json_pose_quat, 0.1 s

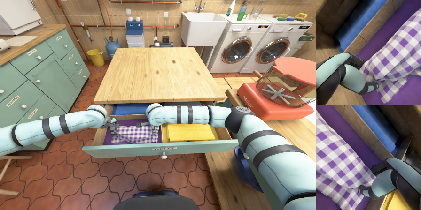R 493 -3 685, -36 0 -93, 93 0 -36, 17, tips 13 25 105, 18 54 105, 3 54 105. L 492 213 688, -35 0 -94, -94 0 35, 18, tips 12 -24 104, 18 -54 105, 4 -54 105. Base. Head -3 34. Camera 225 -4 1236, 64 -4 -77, -5 -100 2
{"right": {"position": [0.493, -0.003, 0.685], "rotation": [0.127, -0.694, -0.697, 0.130], "gripper": 0.017, "thumb": [0.013, 0.025, 0.105], "index": [0.018, 0.054, 0.105], "middle": [0.003, 0.054, 0.105]}, "left": {"position": [0.492, 0.213, 0.688], "rotation": [0.127, 0.697, -0.695, -0.127], "gripper": 0.018, "thumb": [0.012, -0.024, 0.104], "index": [0.018, -0.054, 0.105], "middle": [0.004, -0.054, 0.105]}, "base": [0.000, 0.000, 0.000], "head": [-0.052, 0.600]}

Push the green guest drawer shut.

{"right": {"position": [0.492, -0.003, 0.685], "rotation": [0.125, -0.694, -0.697, 0.128], "gripper": 0.021, "thumb": [0.013, 0.021, 0.105], "index": [0.018, 0.057, 0.105], "middle": [0.003, 0.057, 0.105]}, "left": {"rotation": [0.126, 0.697, -0.695, -0.125], "gripper": 0.023, "thumb": [0.012, -0.020, 0.104], "index": [0.018, -0.058, 0.105], "middle": [0.004, -0.059, 0.105]}, "head": [-0.052, 0.602]}
